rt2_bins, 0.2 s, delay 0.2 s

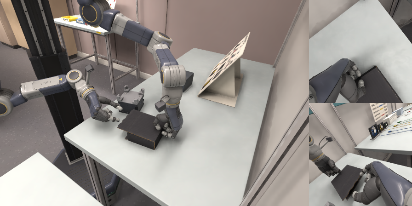R 367 142 65, 53 72 -45, 79 -61 -5, 34, tips 14 13 124, 15 80 125, 6 44 74, -10 40 66, -21 39 60. L 519 240 37, -49 -30 -82, -70 -43 58, 3, tips 17 -34 106, 18 -60 108, 6 -43 74, -10 -40 66, -21 -38 59. Base. Camera 904 -73 527, -65 48 -58, 58 82 3

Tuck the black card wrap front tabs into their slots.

0 128 131 131 123 141 136 183 128 120 129 127 136 129 128 128 130 128 128 129 129 128 129 128 128 128 128 127 128 243 128 128 128 128 128 128 128 128 128 128 128 128 128 128 128 128 128 128
